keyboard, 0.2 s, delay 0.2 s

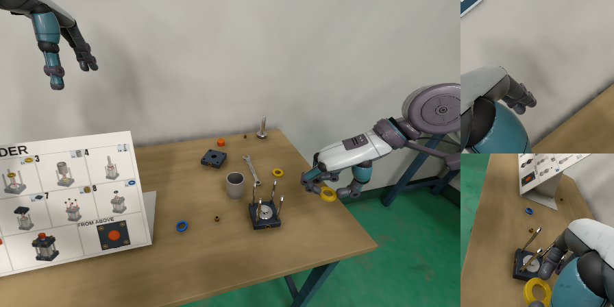R 232 368 315, 0 100 0, -98 0 19, 18, tips 24 31 134, 25 84 135, 9 55 79. L -360 130 476, 0 100 0, 9 0 -100, 119, tips 21 14 152, 30 -130 154, 6 -130 154. Base. Camera 1364, 0 61 79, 100 0 0

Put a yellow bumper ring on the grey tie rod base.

R> a39 r5 w10 q6 x15
